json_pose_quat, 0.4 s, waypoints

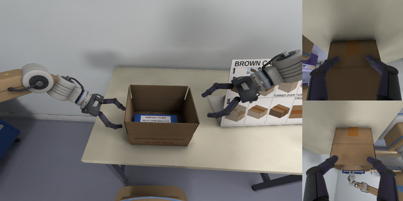R 404 -209 183, 2 71 -71, -100 3 0, 75, tips 0 -46 146, 0 45 147. L 413 126 86, -2 -71 -70, 100 -3 0, 70, tips 0 44 146, 0 -43 147. Base. Head 0 50. Camera 100 -1 567, 64 0 -77, 0 -100 0
{"right": {"position": [0.404, -0.209, 0.183], "rotation": [0.274, -0.641, 0.665, 0.267], "gripper": 0.075, "thumb": [0.000, -0.046, 0.146], "index": [0.000, 0.045, 0.147]}, "left": {"position": [0.413, 0.126, 0.086], "rotation": [0.267, 0.661, 0.644, -0.277], "gripper": 0.070, "thumb": [0.000, 0.044, 0.146], "index": [0.000, -0.043, 0.147]}, "base": [0.000, 0.000, 0.000], "head": [-0.001, 0.871]}

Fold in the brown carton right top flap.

{"right": {"position": [0.404, -0.183, 0.174], "rotation": [0.274, -0.641, 0.665, 0.268]}, "left": {"position": [0.412, 0.107, 0.086]}}
